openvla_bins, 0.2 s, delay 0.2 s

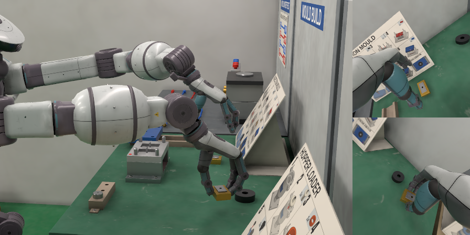R 118 186 1317, 2 97 24, 98 -6 18, 34, tips 21 30 153, 34 84 155, 9 85 154. L 124 30 1686, 3 97 25, -98 -2 19, 117, tips 21 11 152, 34 -126 155, 9 -127 155. Camera 1381, -1 -97 -25

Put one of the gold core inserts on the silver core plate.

107 112 152 128 98 120 42 128 128 128 128 128 128 128 128 128 128 128 128 128 128 128 250 128 128 128 128 128 128 128 128 128
